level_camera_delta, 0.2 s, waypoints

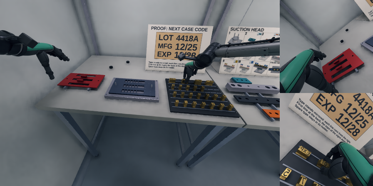R 274 343 505, 0 100 0, 10 0 99, 9, tips 15 30 125, 15 65 125, 6 43 74, -10 40 66, -22 39 60. L -356 221 415, 3 97 24, -10 24 -97, 96, tips 15 12 123, 21 -106 124, 4 -106 125, -13 -107 122, -28 -104 102. Base. Camera 372, 1 67 74, 100 -1 0

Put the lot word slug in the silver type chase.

R500500500500500500494t500505500i500496500m500500500r500500498l500499499 L500500500499500500500 B501500500
